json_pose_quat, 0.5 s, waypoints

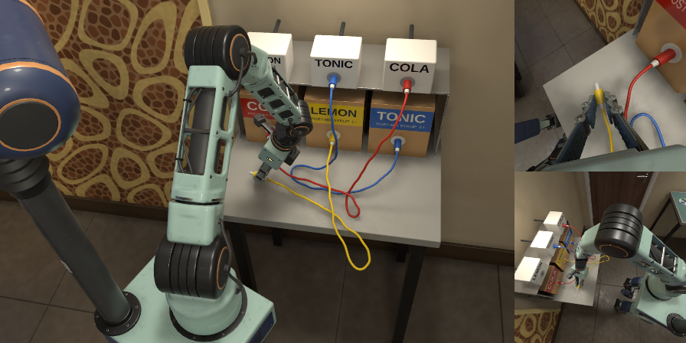R 467 202 866, -3 42 -90, 100 9 0, 19. Base. Camera -242 -425 1960, 49 44 -75, 58 -81 -10
{"arm": {"position": [0.467, 0.202, 0.866], "rotation": [0.160, -0.660, -0.719, -0.148], "gripper": 0.019}, "base": [0.000, 0.000, 0.000]}

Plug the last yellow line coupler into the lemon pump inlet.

{"arm": {"position": [0.466, 0.200, 1.003], "rotation": [0.113, -0.830, -0.514, -0.185], "gripper": 0.000}}
